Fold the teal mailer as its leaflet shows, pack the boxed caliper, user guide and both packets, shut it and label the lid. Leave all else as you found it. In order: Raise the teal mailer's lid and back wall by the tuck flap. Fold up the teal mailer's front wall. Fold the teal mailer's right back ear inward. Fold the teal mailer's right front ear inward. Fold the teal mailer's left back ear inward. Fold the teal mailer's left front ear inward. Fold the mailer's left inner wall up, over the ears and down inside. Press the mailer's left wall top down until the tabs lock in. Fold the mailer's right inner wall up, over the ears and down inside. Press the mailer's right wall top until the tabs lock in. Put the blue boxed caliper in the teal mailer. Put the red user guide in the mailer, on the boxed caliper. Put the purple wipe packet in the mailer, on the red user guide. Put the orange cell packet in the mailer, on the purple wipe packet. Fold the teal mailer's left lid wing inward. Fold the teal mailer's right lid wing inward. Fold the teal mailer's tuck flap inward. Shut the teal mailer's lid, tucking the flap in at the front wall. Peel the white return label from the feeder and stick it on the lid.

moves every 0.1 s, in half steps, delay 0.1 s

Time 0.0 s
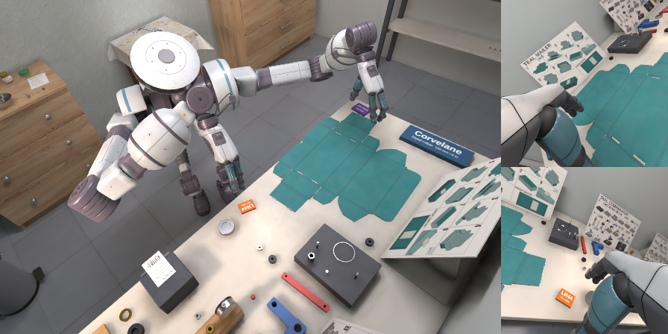C549 R462688404500600500537500407119t521487652i530630654m506630655e359678379 L587690469500600500463500593119t521513652i530370654m506370654e564713574

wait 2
R500502500 L500502500
hold
Re496496502 Le497498504
hold
Re493492504 L500500500e497496504
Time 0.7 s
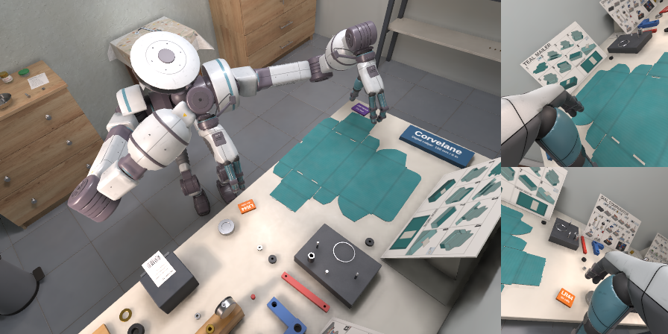C549 R462689404500600500537500407119t521487652i530630654m506630655e359678379 L587690469500600500463500593119t521513652i530370654m506370654e563713575

Re493492504 Le496496505
Re491488505 Le496494505
Re491492505 Le496496505
R500502500e491490505 Le494494506
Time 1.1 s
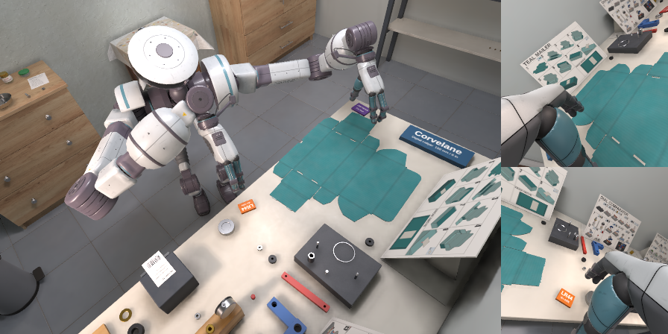C549 R462689404500600500537500407119t521487652i530630654m506630655e357676380 L587690469500600500463500593119t521513652i530370654m506370654e563711576

Re489486506 L500502500e492492506
Re489486506 Le492492506
Re489486506 Le492492506
Re488484507 Le491492505
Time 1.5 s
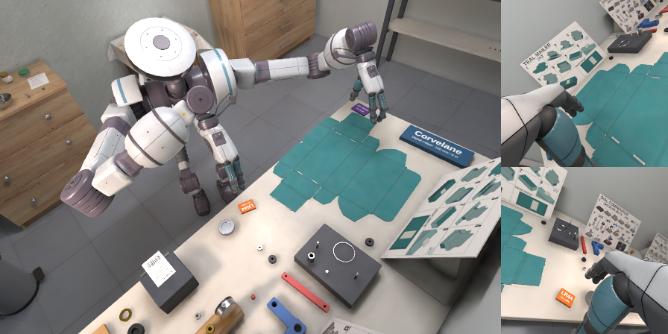C549 R462689404500600500537500407119t521487652i530630654m506630655e355673381 L587690469500600500463500593119t521513652i530370654m506370654e561710577

Re488482507 Le489490506
Re488482507 Le490488507
R500502500e488484507 Le490490507
Re489482508 Le489490506
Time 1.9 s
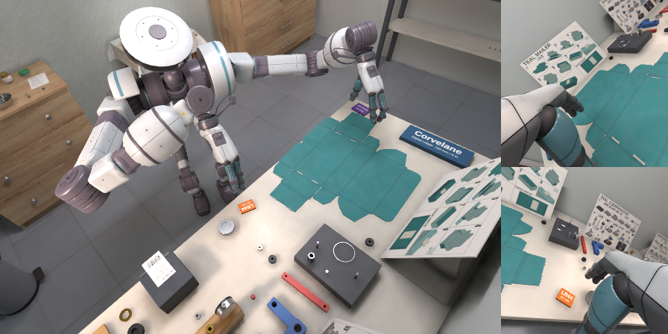C549 R462689404500600500537500407119t521487652i530630654m506630655e353669382 L587690469500600500463500593119t521513652i530370654m506370654e559708578

Re489480508 Le488490507
Re489480508 Le488490507
Re489482508 Le488488507
Re489480508 Le488488507
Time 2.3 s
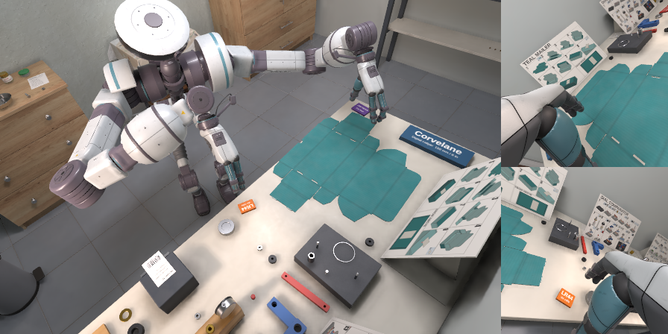C549 R462689404500600500537500407119t521487652i530630654m506630655e351665384 L587690469500600500463500593119t521513652i530370654m506370654e557705580

Re490480507 Le488488507
Re490482507 Le487490505
Re490480507 Le487488505
Re490480507 Le488486507
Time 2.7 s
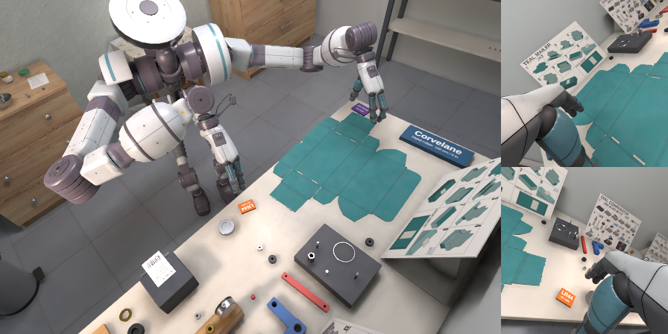C549 R462689404500600500537500407119t521487652i530630654m506630655e349661386 L587690469500600500463500593119t521513652i530370654m506370654e554703581

Re492480506 Le487488505
Re492480506 Le487488505
Re492480506 Le487488505
Re492480506 Le487488505
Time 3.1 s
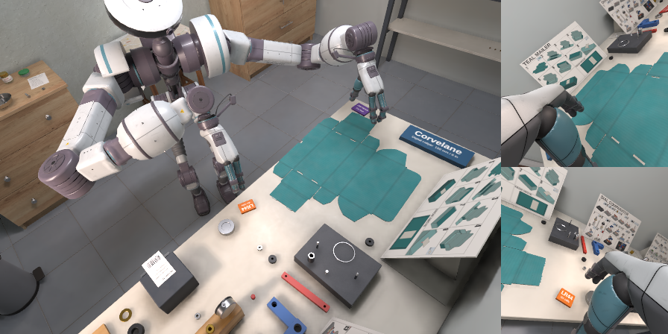C549 R462689404500600500537500407119t521487652i530630654m506630655e347656387 L587690469500600500463500593119t521513652i530370654m506370654e551700582

Re492480506 Le487486505
Re492480506 Le485486506
Re492480506 Le485486506
Re492478506 Le485486506
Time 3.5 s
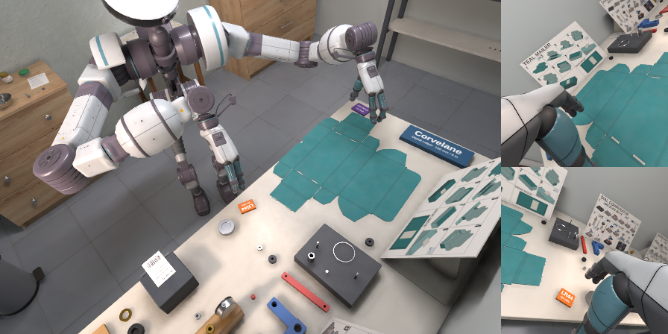C549 R462689404500600500537500407119t521487652i530630654m506630655e345652388 L587690469500600500463500593119t521513652i530370654m506370654e548697583

Re492478506 Le484486504
R500500500e493476508 Le484484504
Re493476508 Le484482504
Re493476508 Le482482505
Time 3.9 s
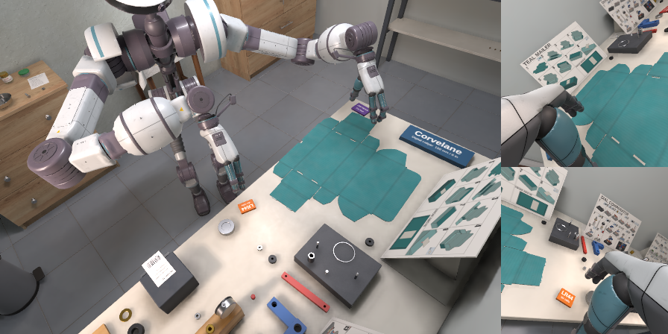C549 R462689404500600500537500407119t521487652i530630654m506630655e344647390 L587690469500600500463500593119t521513652i530370654m506370654e545694584

Re491474509 Le482480505
Re492470511 Le482480505
Re492470511 Le482480505
Re492470511 Le482480505
